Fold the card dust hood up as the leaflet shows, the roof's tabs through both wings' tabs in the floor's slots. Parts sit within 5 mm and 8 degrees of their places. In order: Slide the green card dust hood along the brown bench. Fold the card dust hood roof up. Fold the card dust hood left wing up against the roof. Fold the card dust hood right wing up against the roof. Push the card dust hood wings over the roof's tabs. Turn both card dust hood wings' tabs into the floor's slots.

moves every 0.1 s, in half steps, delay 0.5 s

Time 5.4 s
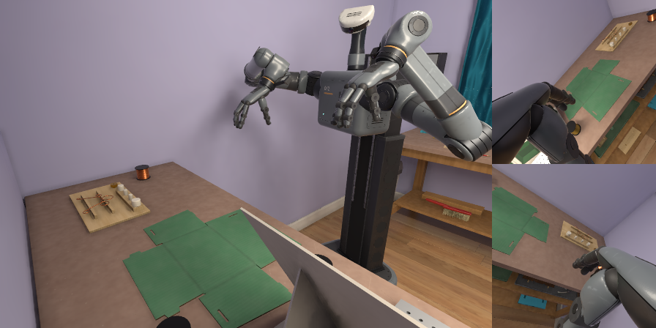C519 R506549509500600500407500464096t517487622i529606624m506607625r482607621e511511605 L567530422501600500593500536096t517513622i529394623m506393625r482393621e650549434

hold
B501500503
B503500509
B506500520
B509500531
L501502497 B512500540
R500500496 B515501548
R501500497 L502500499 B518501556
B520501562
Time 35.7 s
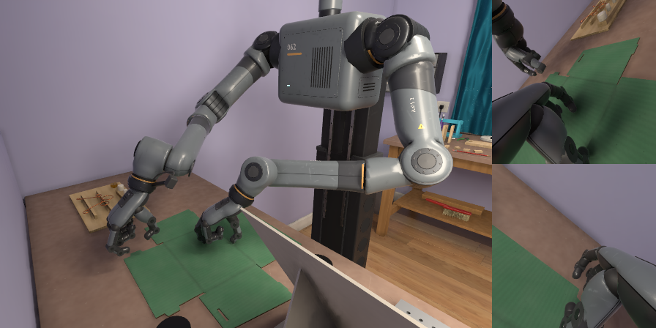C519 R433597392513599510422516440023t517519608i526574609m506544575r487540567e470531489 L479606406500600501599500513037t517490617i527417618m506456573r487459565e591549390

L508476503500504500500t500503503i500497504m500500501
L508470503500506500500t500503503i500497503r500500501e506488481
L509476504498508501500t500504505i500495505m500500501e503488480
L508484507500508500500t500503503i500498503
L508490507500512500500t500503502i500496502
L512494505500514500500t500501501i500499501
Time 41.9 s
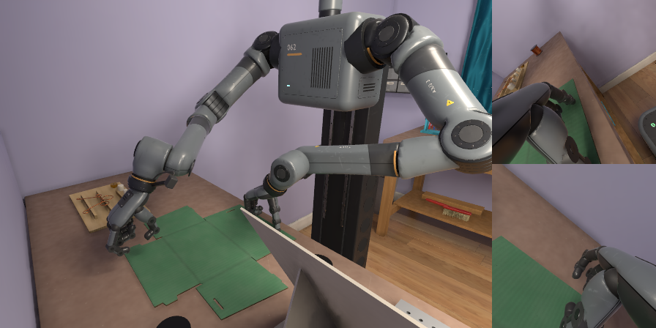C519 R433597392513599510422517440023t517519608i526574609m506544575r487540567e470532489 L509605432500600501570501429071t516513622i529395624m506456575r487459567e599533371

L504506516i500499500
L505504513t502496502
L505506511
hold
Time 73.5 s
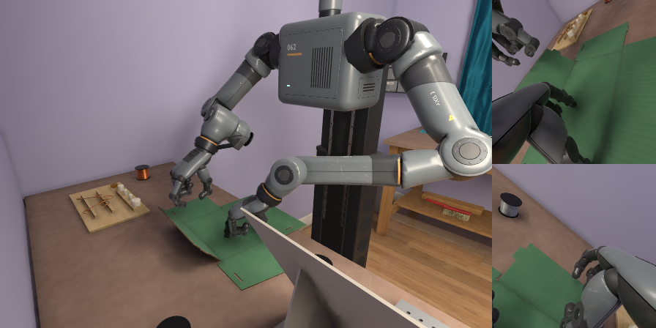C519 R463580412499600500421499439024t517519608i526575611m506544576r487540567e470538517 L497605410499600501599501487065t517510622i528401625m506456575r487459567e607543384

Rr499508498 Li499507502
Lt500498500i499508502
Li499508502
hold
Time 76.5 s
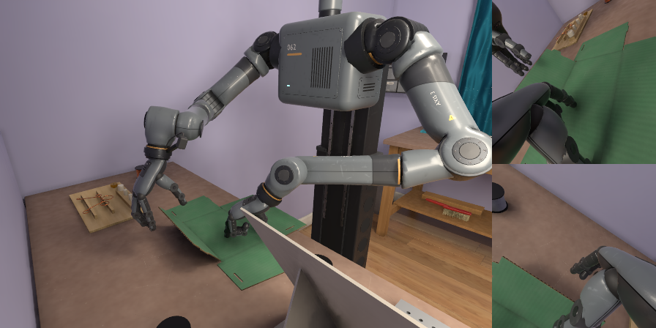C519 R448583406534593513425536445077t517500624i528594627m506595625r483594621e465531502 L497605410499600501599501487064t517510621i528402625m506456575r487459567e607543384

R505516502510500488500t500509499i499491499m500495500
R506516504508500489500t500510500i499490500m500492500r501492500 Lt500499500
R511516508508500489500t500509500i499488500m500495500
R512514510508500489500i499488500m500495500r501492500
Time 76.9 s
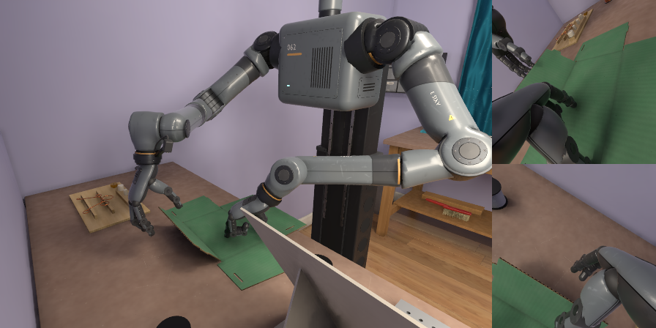C519 R446585405547586518430549448070t517505624i528595626m506589625r484589621e465530498 L497605410499600501599501487063t517509622i528402626m506456575r487459567e607543384

R511512508507500492500t500502500i500495500m500495500r500495500
R509510504504500494500t500502500i500496500m500495500r500495500 Lt500498500
R505508502503500496500t499503500m500495500r500497500
Rt500501500m500499500
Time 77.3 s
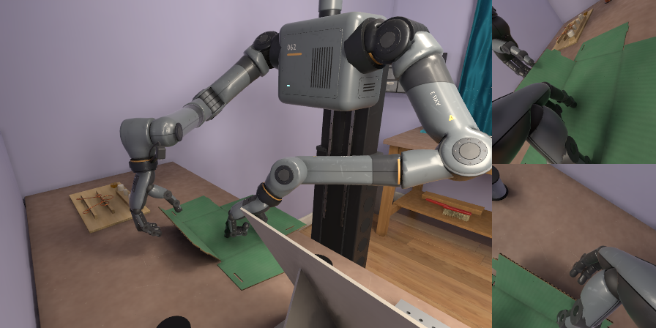C519 R448588406555580523435558452052t517513623i527583625m506581625r484582621e466529493 L497605410499600501599501487063t517509622i528402626m506456575r487459567e607543384

Rt500508499i500494499m500498499 Lt500498501
Rt500502500i500499500m500499500r500499500
Rt500505499i500497499m500498499
Rt500498500i500503500m500500501
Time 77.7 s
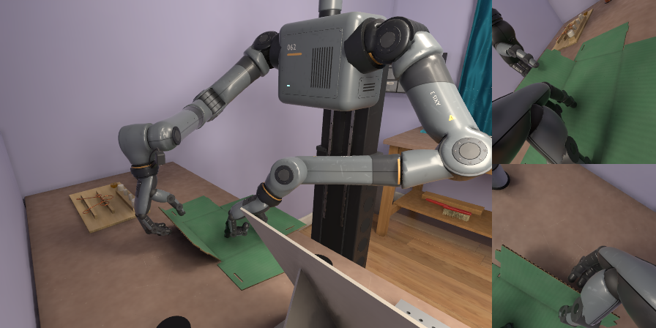C519 R450591408560576527439565454039t517518624i526574625m506575625r485575621e467530492 L497605410499600501599501487063t517509622i528402626m506456575r487459567e607543384

Lt500499500
hold
hold
hold
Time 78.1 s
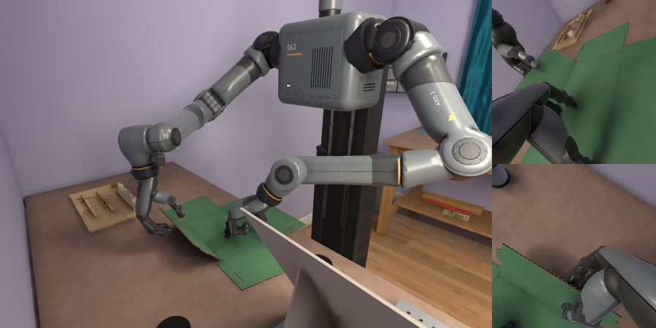C519 R451591408560575528439565455031t517523623i526569624m506572624r485572621e467530492 L497605410499600501599501487064t517509622i528402626m506456575r487459567e607543384

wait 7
Ri500501500m500498499
Rt500504500i500496500m500494499r500495500
hold
Rm500495500r500495500
Rt500503500i500496500m500496500r500495500
Ri500496500m500496500r500495500
Rt500503500m500496500r500495500
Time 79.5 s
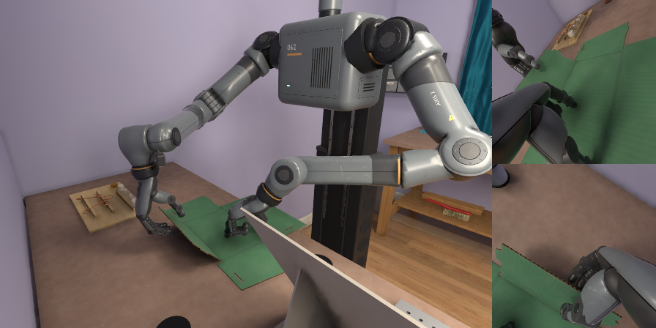C519 R451591408560575528439565455033t517522623i526572624m506571625r485572621e467530492 L497605410499600501599501487063t517509622i528402626m506456575r487459567e607543384

Rt500503500i500496500m500496500r500495500
Rt500503500i500496500m500496500r500495500
Rt500503500i500496500m500496500r500495500
Rt500503500i500496500m500496500r500495500
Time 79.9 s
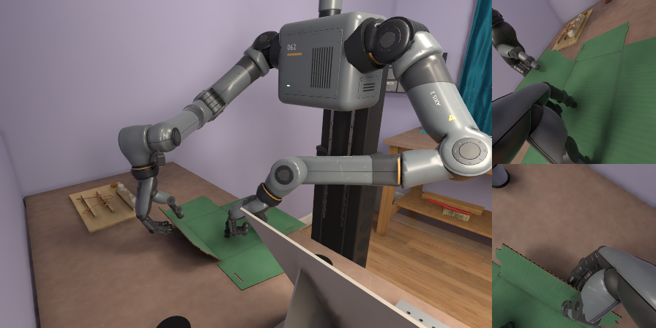C519 R451591408560575528439565455022t517527623i525567624m506565624r486565621e467530492 L497605410499600501599501487063t517509622i528402626m506456575r487459567e607543384

Rt500504500i500496500m500496500r500495500
Rt500504500i500496500m500495500r500495500
Rt500504500i500496500m500495500r500500499 Lt501499500
Rt500504500i500496500m500496500r500501500
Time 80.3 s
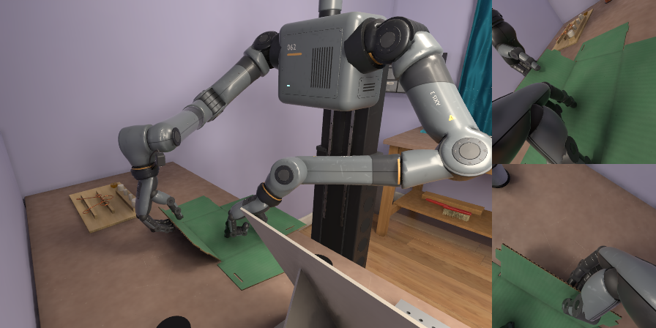C519 R451591408560575528439565455014t517530623i525562624m506560624r486559621e467530492 L497605410499600501599501487063t517509622i528402626m506456575r487459567e607543384

Rt500504500i500495500
Rt499500500i500499500m500499500
Rt500507497i500497498m500497498r500499499
Rt502514495i500494497m500495497r500497499
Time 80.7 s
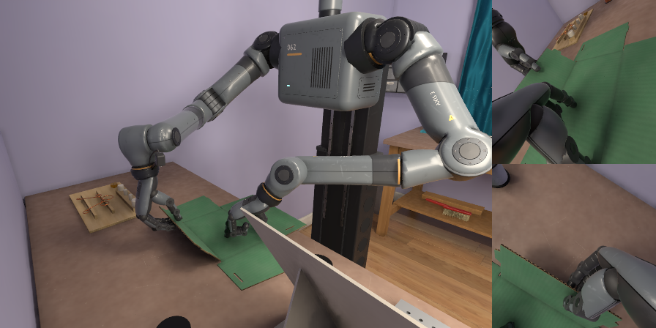C519 R451591408560575528439565455005t517534623i524557624m506554624r487553621e467530492 L497605410499600501599501487063t517509622i528402626m506456575r487459567e607543384

Rt502518493i499492496m500494497
Rm500494497
Ri499492497m500493497
Rr500498499
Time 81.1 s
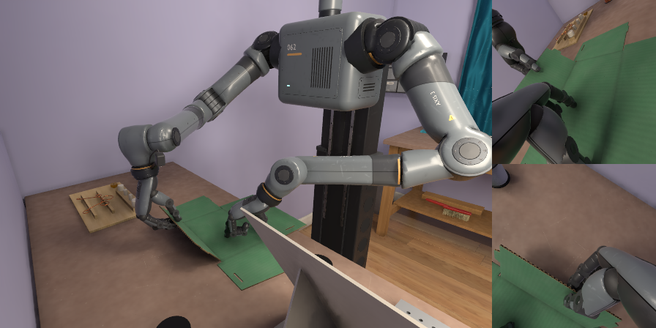C519 R451591408560575528439565455001t517536624i524553625m506553625r487555621e467530492 L497605410499600501599501487064t517509622i528402626m506456575r487459567e607543384

hold
hold
Lt500498500i499504501
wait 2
R501498502497500504500
R505494502495500507500
R509492504492502511500
R510492506491502513500
R511492508491500513500 Li500503500
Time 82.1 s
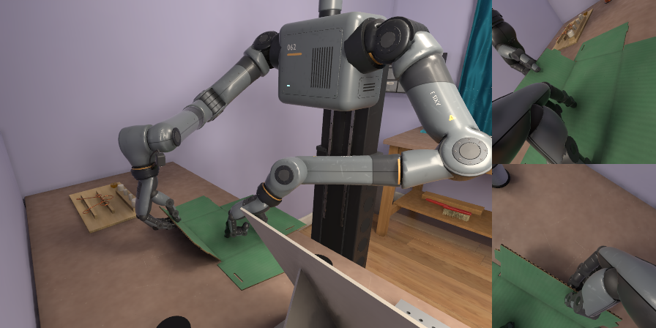C519 R451591408560575528439565455000t517538623i524552624m506553625r487553620e467530492 L497605410499600501599501487064t517509622i528402626m506456575r487459567e607543384

R512492510489500514500
R513492509489500517500
R514492511487500518500
R516492510487500518500t503516494m500493496 Li500504501
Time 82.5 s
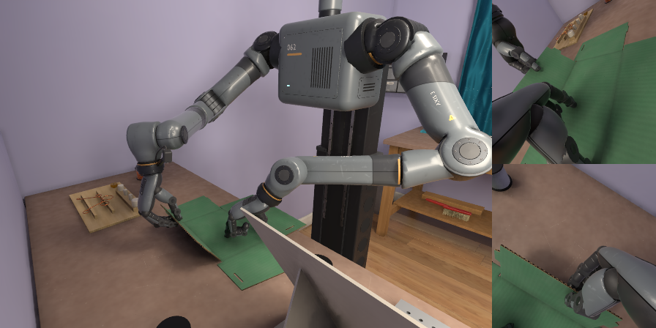C519 R452590409555580523435559452000t517538623i524552624m506553625r487553620e467531496 L497605410499600501599501487064t518509622i528402626m506456575r487459567e607543384

R516492510487500518500 Li499505501
R517492511485500519500 Li499506501
R517492511485500519500e507508544
R517494511487500518500e508506538 Li499507502
